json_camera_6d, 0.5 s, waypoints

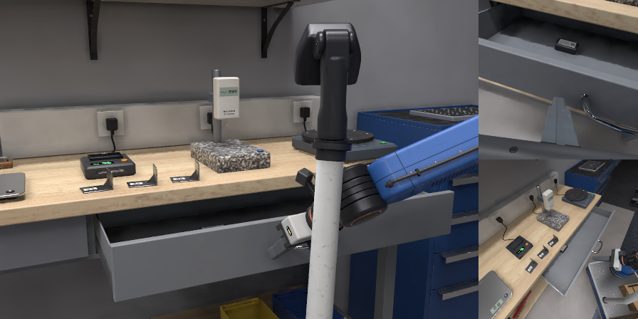R 77 198 1018, -44 50 74, 82 -12 57, 0. Camera 1214, -1 -98 -21
{"arm": {"position": [0.077, 0.198, 1.018], "rotation": [-0.371, -0.859, 0.354, 0.816, -0.119, 0.565], "gripper": 0.000}}

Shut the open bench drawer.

{"arm": {"position": [0.075, 0.208, 1.022], "rotation": [-0.371, -0.858, 0.355, 0.815, -0.118, 0.567], "gripper": 0.000}}
